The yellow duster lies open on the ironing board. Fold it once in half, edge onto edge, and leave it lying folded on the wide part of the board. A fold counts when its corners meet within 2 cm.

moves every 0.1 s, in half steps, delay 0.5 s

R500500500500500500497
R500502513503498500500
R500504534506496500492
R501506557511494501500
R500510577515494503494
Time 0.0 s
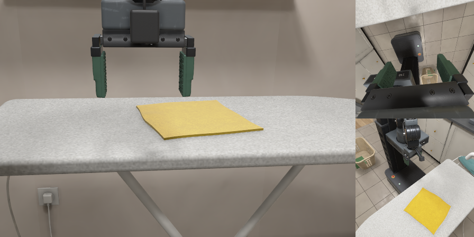C518 R492531366500600499599500513094e467437298

R500514589518492503500
R501518597520490502494
R499520598520490502500
R499522598521490503496
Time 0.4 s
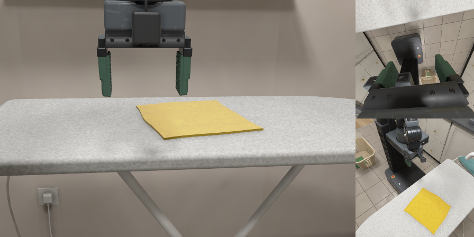C518 R492532371500600503599500516086e468437301

R499526598523490502500
R501530597523490502500
R501536594521490503500
R500540589521490503500
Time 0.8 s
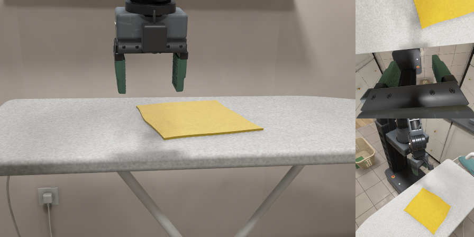C518 R493535389498599514598499521074e471441312

R499544582517492501500
R500546574511494501500
R500542558
R501534538
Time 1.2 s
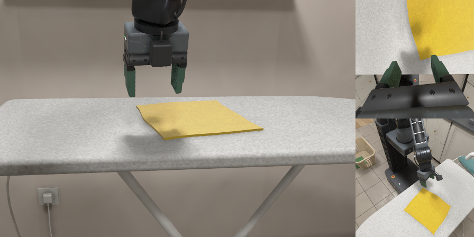C518 R492541410495596529596497528070e474449326

R500520521
hold
R500502500502500499500
hold
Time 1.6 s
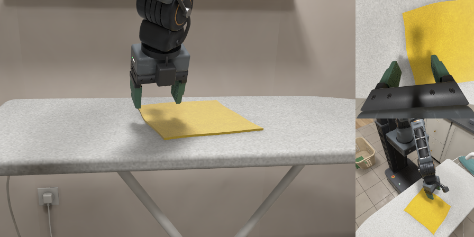C518 R493552430491592539594495534070e477461339

hold
R500502500
R500506500500502500500
R502510499
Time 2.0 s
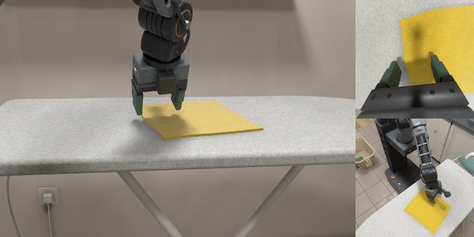C518 R492556434491591540594495534070e478466343

R500512500
R500512500
R500510500
R500510500
R500510500
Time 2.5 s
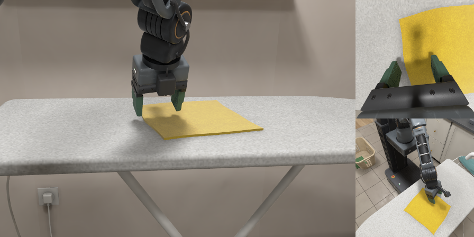C518 R492556434491591540594494533070e478466344

R501512502
R500512500
R500500500
hold
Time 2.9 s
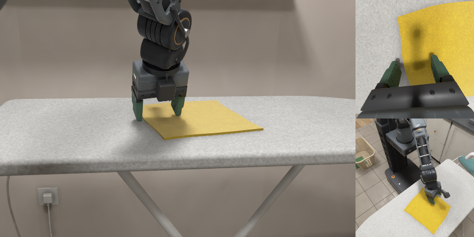C518 R493559434492591540594494533070e478467344

hold
hold
hold
hold
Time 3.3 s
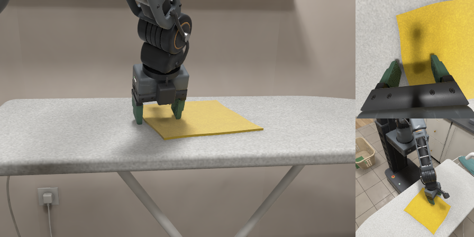C518 R493560434491591540594494533070e478468345

R500502500503500500490
R501504502501500502480
R504504502
R511502504499500498474
R511502504
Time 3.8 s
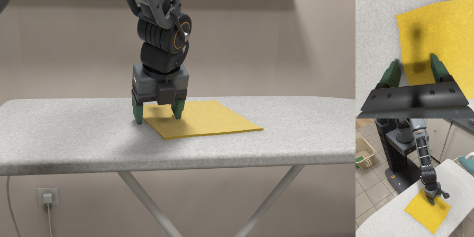C518 R493560434492591540594494533070e478468345

R508502503500500500490
R508502503500500500490
R511502504
R511502504500500503497
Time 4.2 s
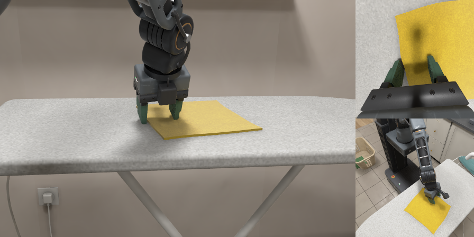C518 R493561434491591541594494533052e479468345

R511502504501500502495
R507502502500500500500
R503500500500500500490
R500498500
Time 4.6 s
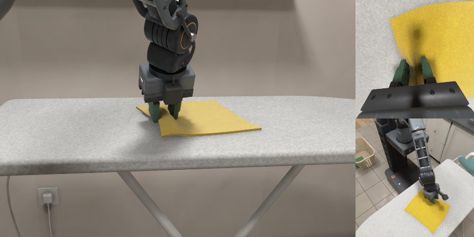C518 R496560435492591540594493533029e479469345

R496494498500500500492
hold
R500498500500500500497
hold
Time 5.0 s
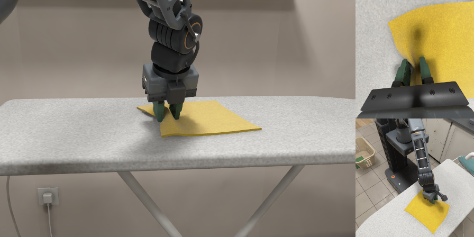C518 R497560435491591541594494533020e480470346

hold
hold
R500486500
R497472500500500500507
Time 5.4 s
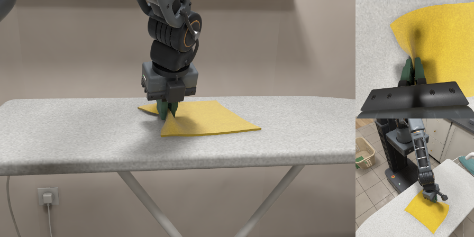C518 R497560435492591541594494533005e480469345

R488460495
R474458491
R463468487497500500500
R456484485
R461494488
R471496491
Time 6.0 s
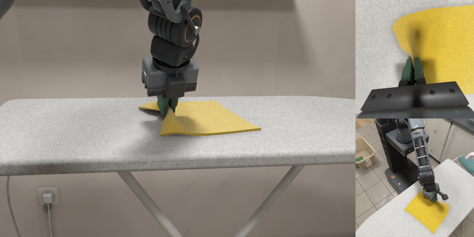C518 R497556435492591541594494533005e480468344

R485500495
R496500498
hold
hold
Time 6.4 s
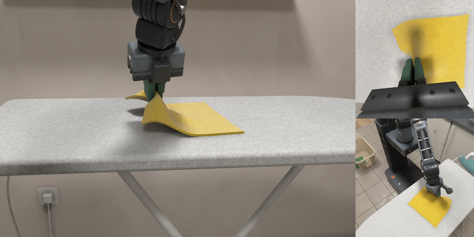C518 R489550432492591540594494533006e476462341

hold
R511492504
R522482507500500503500
R538482510498502507500
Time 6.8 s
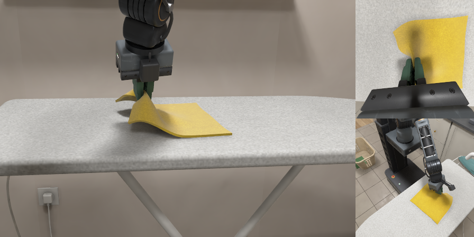C518 R485549431492591540594494533006e474461340

R550486513495504512500
R557494514494504521500
R559504513494504524500
R556514513494504526500
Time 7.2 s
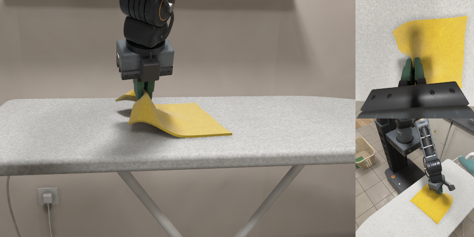C518 R486549432492591540594494533006e474461339

R553524513494504526500
R546534511496502520500
R536540509498502513500
R521536506498502507500
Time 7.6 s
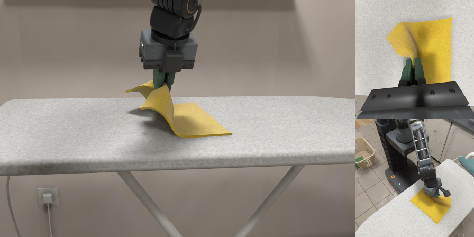C518 R495546434486592537595502531006e481465342

R511528504
R504516502500502500500
hold
hold
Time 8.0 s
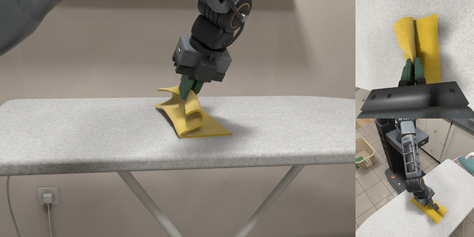C518 R508551437468589533593523528006e491479347

hold
hold
hold
hold
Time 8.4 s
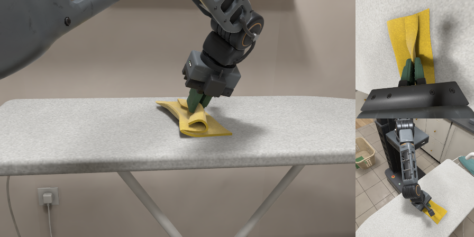C518 R511557438466588533593526526006e493485349

R502498499500500500514
R502498499499500498530
R502498499
R503496500500500500540
R506494500500500500535
R507492499500500500532
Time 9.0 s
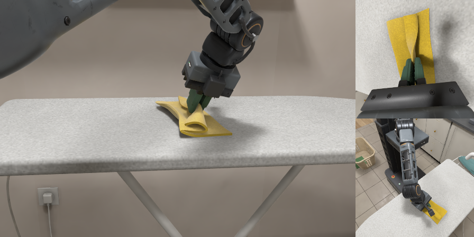C518 R511557438466588533593526526006e493485349

R509488498
R509482498500500500520
R510474497
R512466492500498500507
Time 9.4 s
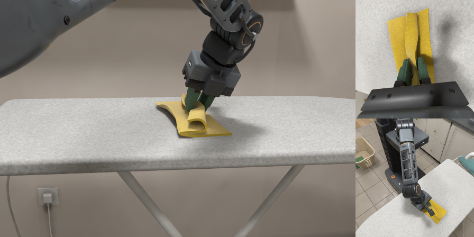C518 R512557438467588533593526526022e493485349

R520458480500496497500
R528454468498494491514
R538452452493490485500
R545456438489484478519
